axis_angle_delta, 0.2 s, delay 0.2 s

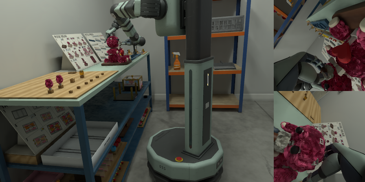R 686 0 965, 24 -4 -97, 18 98 1, 60, tips 12 -10 103, 13 88 104, 6 37 63, -8 34 55. L 568 -29 944, 88 48 1, -48 88 -1, 14, tips 13 -24 104, 20 -50 105, 6 -51 105, -9 -36 48. Base. Camera -654 1120 1026, 66 -69 -28, -73 -68 -7

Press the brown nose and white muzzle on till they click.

right position: 0.0 0.0 0.0; gripper: 6.0; thumb: 0.0 0.0 0.0; index: 0.0 0.1 0.0; middle: 0.0 0.0 0.0; ring: 0.0 0.0 -0.1
left position: -0.4 -0.2 0.0; gripper: 0.1; thumb: 0.1 -1.4 -0.4; index: -0.2 0.7 -0.2; middle: 0.0 0.7 -0.3; ring: 0.0 0.0 0.0
base: 0.0 0.0 0.0
